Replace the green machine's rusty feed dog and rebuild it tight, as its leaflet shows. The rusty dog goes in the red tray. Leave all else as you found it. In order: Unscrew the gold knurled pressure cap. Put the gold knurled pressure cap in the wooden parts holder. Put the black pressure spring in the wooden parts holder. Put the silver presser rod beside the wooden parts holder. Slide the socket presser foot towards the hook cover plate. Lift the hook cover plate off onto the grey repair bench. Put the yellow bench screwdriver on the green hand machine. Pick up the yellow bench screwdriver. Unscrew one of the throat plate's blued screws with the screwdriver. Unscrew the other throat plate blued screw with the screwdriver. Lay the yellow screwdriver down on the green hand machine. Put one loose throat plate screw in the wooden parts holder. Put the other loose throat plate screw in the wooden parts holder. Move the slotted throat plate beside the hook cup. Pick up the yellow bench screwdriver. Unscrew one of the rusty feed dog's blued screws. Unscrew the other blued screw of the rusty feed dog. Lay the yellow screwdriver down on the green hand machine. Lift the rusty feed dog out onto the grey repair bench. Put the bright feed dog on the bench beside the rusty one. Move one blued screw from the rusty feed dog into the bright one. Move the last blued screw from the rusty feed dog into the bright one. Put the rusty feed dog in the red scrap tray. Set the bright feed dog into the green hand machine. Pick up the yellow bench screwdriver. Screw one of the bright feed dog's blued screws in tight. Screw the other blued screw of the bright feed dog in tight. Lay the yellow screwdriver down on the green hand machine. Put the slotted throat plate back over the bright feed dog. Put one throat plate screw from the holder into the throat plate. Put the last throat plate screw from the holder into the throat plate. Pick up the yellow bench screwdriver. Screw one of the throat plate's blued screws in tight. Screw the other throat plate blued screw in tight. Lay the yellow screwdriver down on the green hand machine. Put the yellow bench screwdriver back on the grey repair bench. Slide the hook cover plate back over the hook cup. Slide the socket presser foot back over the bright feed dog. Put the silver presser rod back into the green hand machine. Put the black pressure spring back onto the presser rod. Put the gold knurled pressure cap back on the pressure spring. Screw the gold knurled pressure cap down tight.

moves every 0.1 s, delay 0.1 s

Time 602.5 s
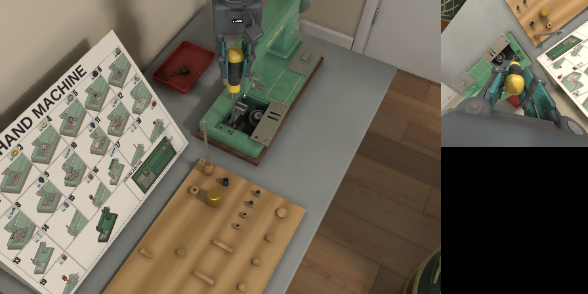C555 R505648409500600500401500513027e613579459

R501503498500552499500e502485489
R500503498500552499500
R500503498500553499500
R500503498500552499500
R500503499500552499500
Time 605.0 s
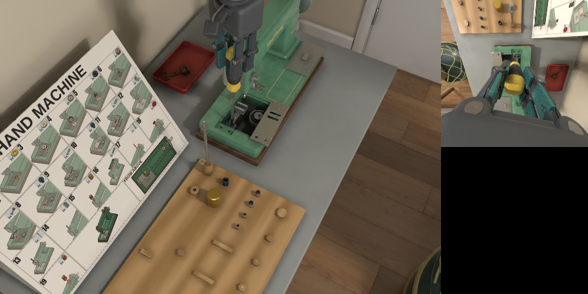C555 R505647408500600500420500560027e613577457

R499499500500448501500
R499500501500449500500
R500500501500454500500
R500500499500461500500
R500499499500472500500
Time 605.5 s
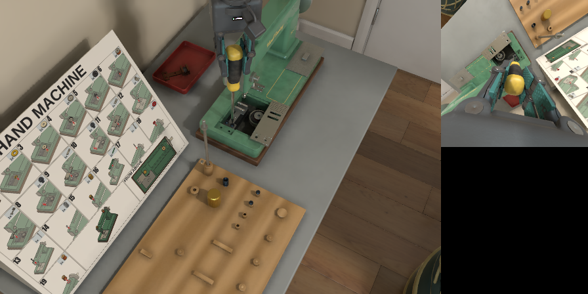C555 R505647409500600501404500471027e612583461

R499499500500483500500
R500500500500491500500
hold
hold
R501501500500503500500
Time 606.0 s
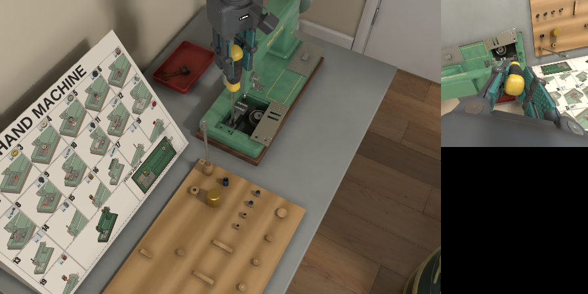C555 R505647409500600501414500449027e612585462

R501503500500505500500
R500503500500504500500
R500502499500503500500e501497499
R501502499500510500500e501495498
R501502499500520500500
